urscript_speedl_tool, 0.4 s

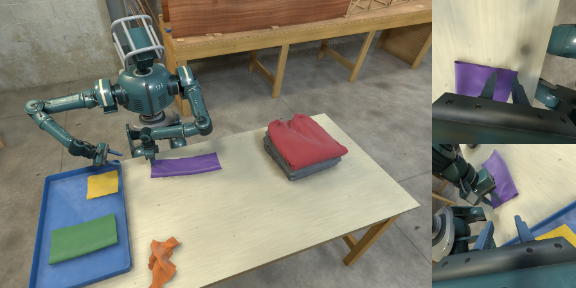R -503 1008 911, 72 65 24, 2 33 -94, 45. L -358 1109 993, 0 100 3, -13 -3 99, 31. Base. Camera 1938, 0 70 71, 100 0 0

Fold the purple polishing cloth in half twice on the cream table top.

speedl(in_tool([0.000, 0.000, 0.000, 0.00, 0.00, 0.00]), a=5) # right
rq_move(150) # right
speedl(in_tool([0.004, 0.013, 0.024, 0.12, 0.00, -0.01]), a=5) # left
rq_move(184) # left
set_base([0.000, 0.000, 0.000])
